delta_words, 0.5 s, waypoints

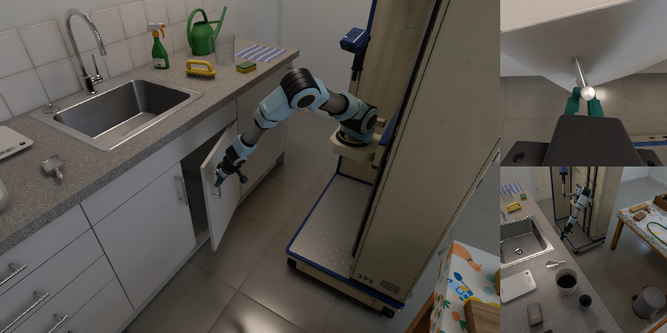R -150 894 1006, -37 88 30, 63 0 78, 12. Camera 1502, -1 62 78, 100 1 0

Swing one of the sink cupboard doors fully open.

R right 98 away 1 cw 13 close 12
